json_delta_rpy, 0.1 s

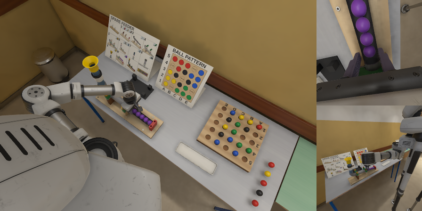R 597 67 840, 0 0 -100, -93 36 0, 42. Base. Camera 206 -206 1770, 44 13 -89, 27 -96 -1

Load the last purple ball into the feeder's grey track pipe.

{"arm": {"position": {"x": 0.0, "y": 0.0, "z": 10.0}}}
